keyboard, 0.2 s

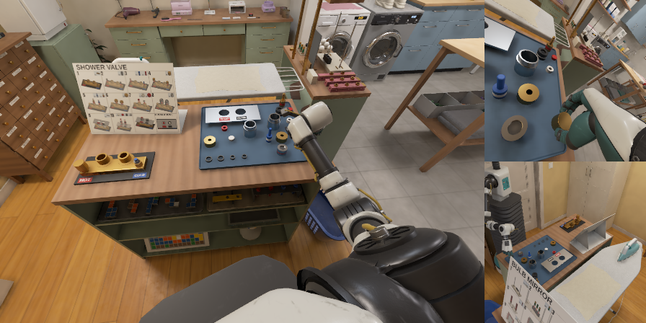R 255 569 583, 0 100 0, 41 0 91, 28, tips 15 24 124, 23 67 125, 7 68 125, -10 41 57, -22 41 52. Base. Head -25 50. Camera 643, 0 77 63, 100 0 0

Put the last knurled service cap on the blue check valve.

> r29 x15 thumb 1 5 -2 index 0 -3 0 middle -1 -3 -1 ring 0 1 -1
